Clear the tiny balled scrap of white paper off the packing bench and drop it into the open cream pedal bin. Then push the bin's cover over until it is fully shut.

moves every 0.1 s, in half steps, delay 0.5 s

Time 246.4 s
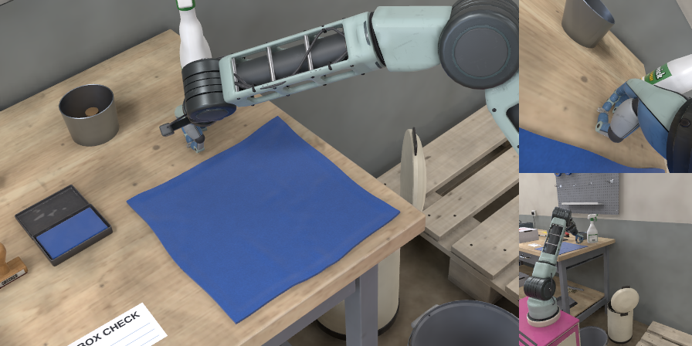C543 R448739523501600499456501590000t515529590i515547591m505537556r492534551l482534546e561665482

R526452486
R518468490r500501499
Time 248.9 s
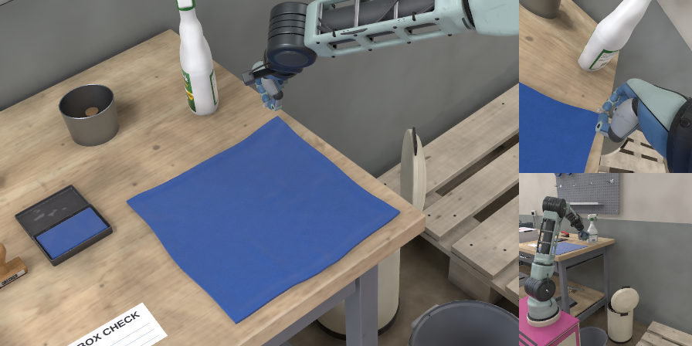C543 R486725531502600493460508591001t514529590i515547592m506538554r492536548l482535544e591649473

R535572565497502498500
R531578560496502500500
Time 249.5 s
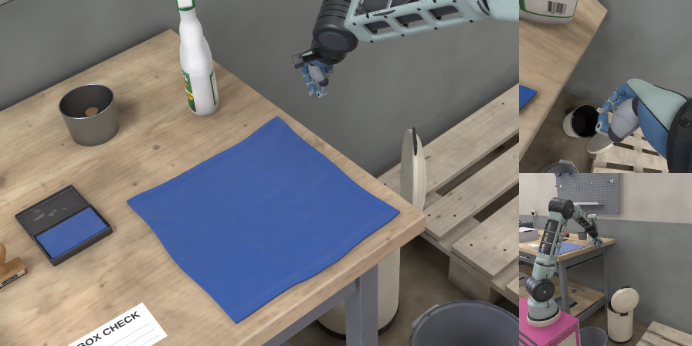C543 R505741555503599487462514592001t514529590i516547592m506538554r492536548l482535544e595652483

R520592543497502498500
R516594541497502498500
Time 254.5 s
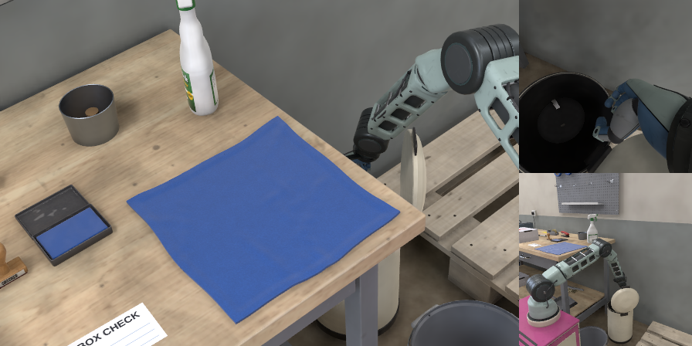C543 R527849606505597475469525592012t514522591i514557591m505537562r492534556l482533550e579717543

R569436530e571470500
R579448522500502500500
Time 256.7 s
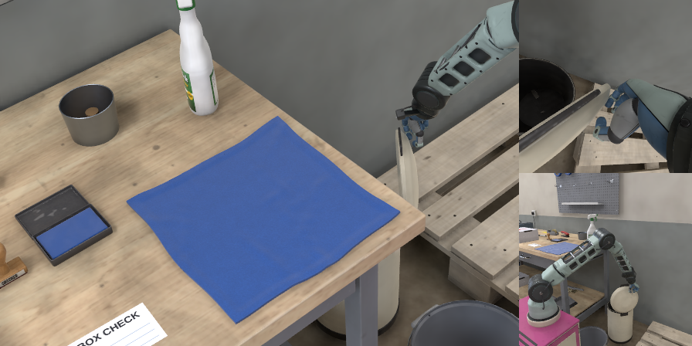C543 R559827611503597476475524594012t514522591i514557591m505537562r492534556l482533550e604697539

R450518501
R471510501
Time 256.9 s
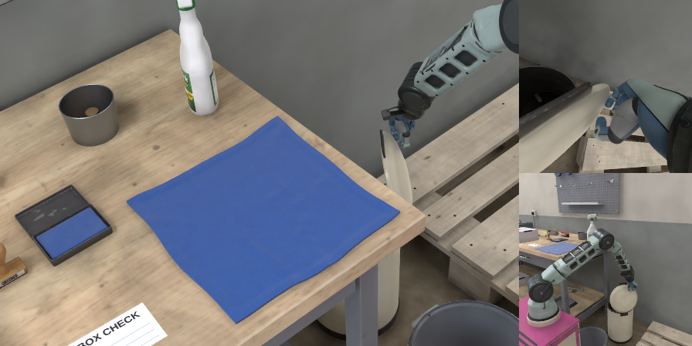C543 R551827612503597476475524594012t514522591i514557591m505537562r492534556l482533550e599699539

hold
hold
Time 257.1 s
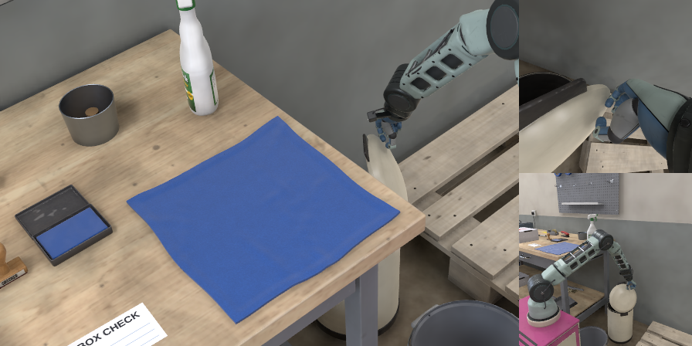C543 R543828612503597476475524594012t514522591i514557591m505537562r492534556l482533550e594702540

hold
hold
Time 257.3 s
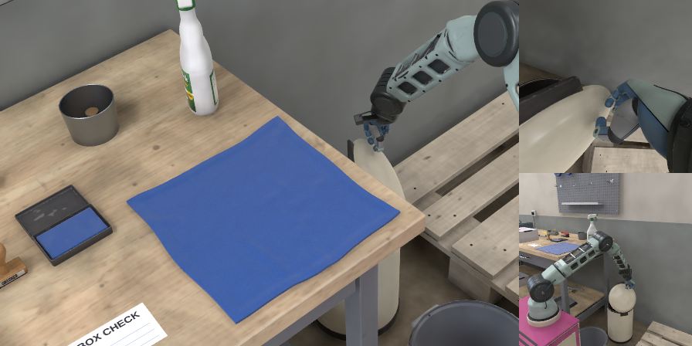C543 R536830613503597476475524594012t514522591i514557591m505537562r492534556l482533550e589705540

hold
R506472480t499497500i499503500
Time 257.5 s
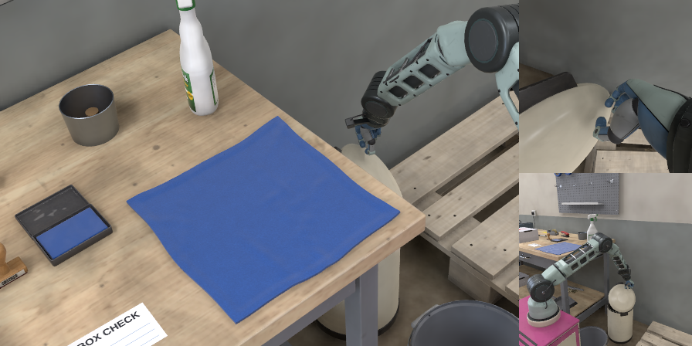C543 R532832613503597476475524594012t514522591i514557591m505537562r492534556l482533550e587707541

R514446459t499489500i499512500
R517426444t498484506i498520509
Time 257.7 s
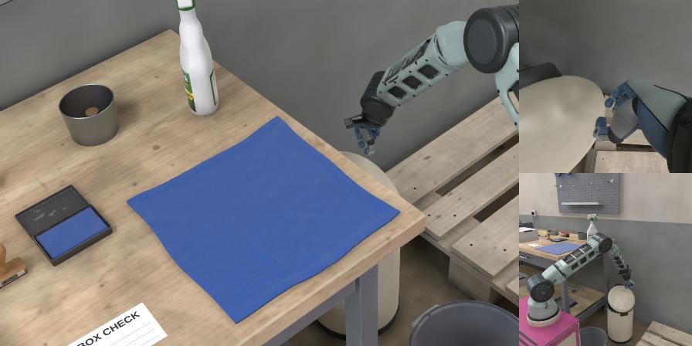C543 R532832613503597476474523594012t514522591i514557591m505537562r492534556l482533550e587707541

R519420436t500482511i499523513e524416451
R521414433t500480512i500522510
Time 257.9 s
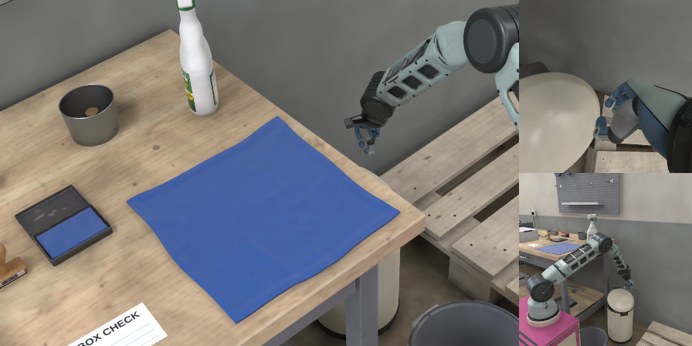C543 R532832613503597476474523594012t514522591i514557591m505537562r492534556l482533550e587707541

R523420439t501482507
R517434451t499489502
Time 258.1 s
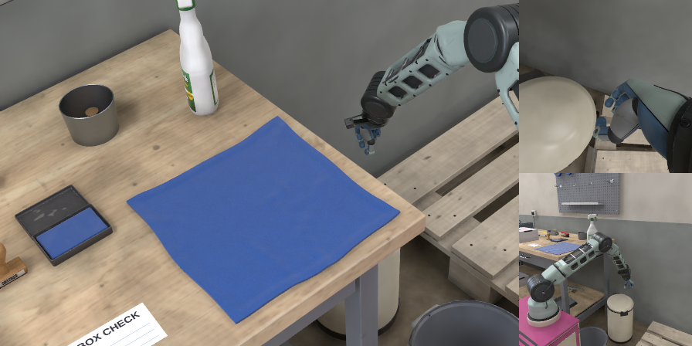C543 R533830611503597476475524594013t514521591i514557591m505537562r492534556l482533550e587705539

R513452465t499495499
R506474480
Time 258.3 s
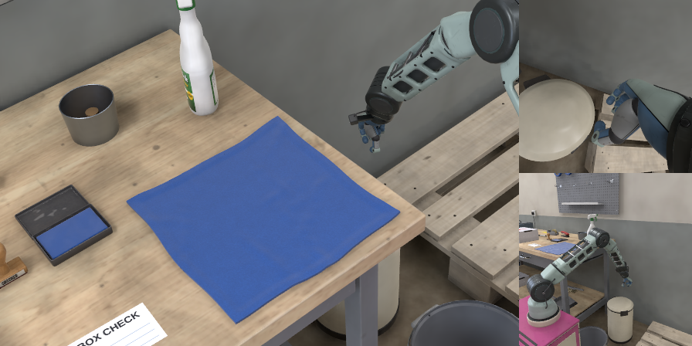C543 R535822606503597477475523594027t513513592i513567594m505537562r492534556l482533550e588696534

hold
hold
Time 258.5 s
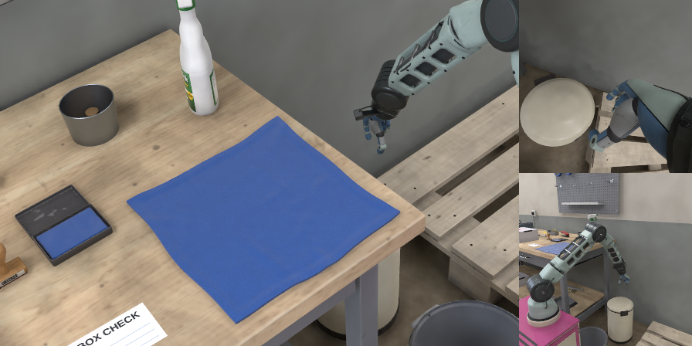C543 R537813598503597477475523594047t513501602i512584604m505537562r492534556l482533550e591686528

hold
hold
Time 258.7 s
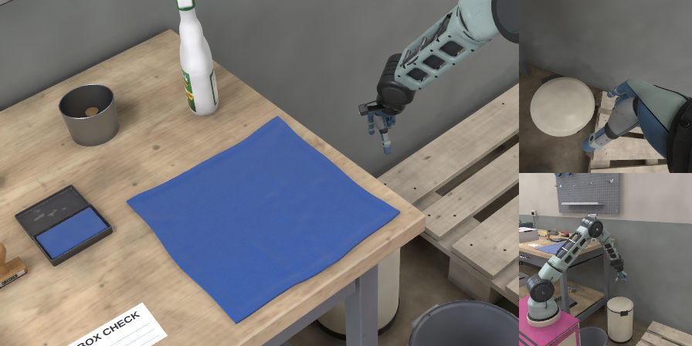C543 R539806593502597477475523594060t514491604i513589604m505537562r492534556l482533550e593679523

hold
hold
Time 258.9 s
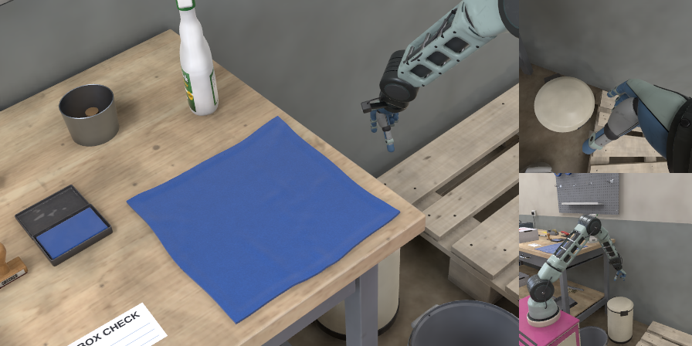C543 R540803591503597477475523594061t513490603i513589604m505537562r492534556l482533550e594676520

hold
hold
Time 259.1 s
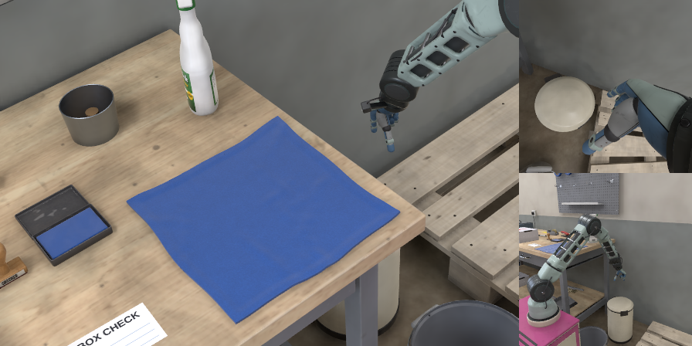C543 R540803590503597477475523594061t513490603i513589604m505537562r492534556l482533550e594676520

hold
hold
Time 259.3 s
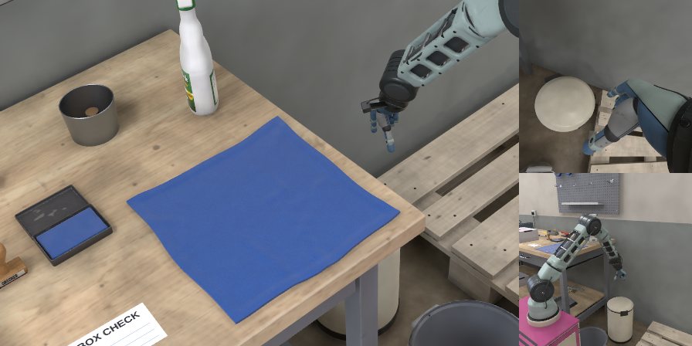C543 R540803590503597476475523594061t512490603i513589604m505537562r492534556l482533550e594677520

hold
hold
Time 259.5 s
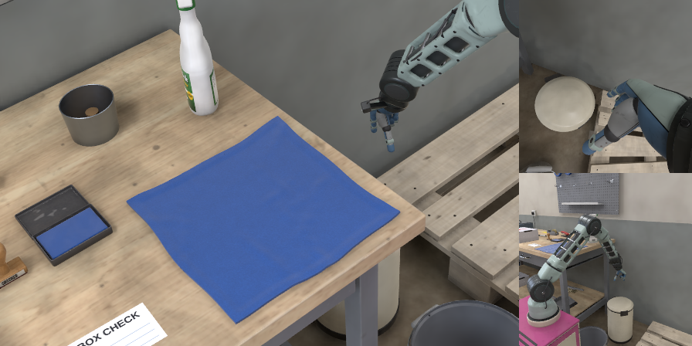C543 R540803590503597476475523594061t512490603i513589604m505537562r492534556l482533550e594677521

hold
hold
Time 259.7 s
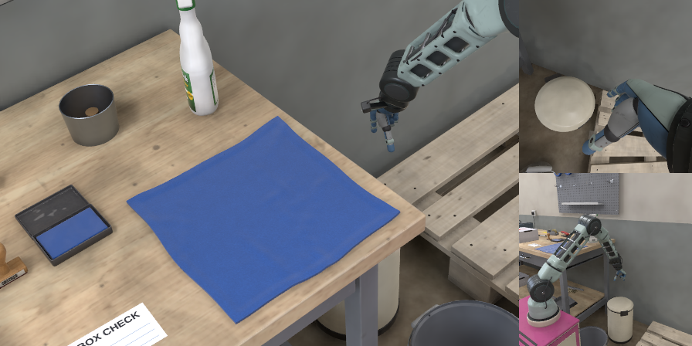C543 R540803590503597476475523594061t512490603i513589604m505537562r492534556l482533550e594677521

done
